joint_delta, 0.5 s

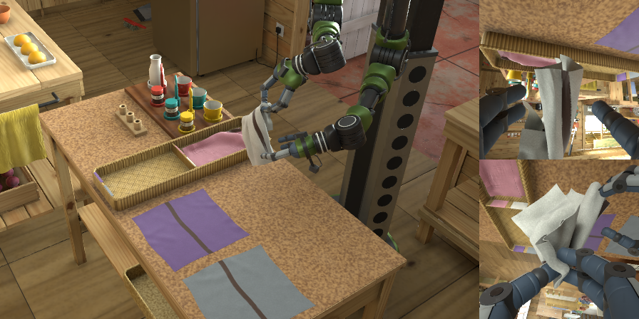R joints -68 23 81 -63 -109 -57, 433 224 298, 58 9 -81, -42 89 -19, 0, tips 0 -4 142, 12 7 145, -12 7 145. L joints 48 -19 103 68 -58 163, 420 293 191, 51 -69 -52, 82 57 4, 69, tips 0 44 145, 12 -43 146, -12 -43 146. Torso joints 806. Base. Camera 904 1535 1183, -23 -75 -61, -96 26 3

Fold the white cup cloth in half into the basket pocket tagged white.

Rt500513494i500488494m500487494 L426498472512580498501t500500500i500500500m500500500 B500500500
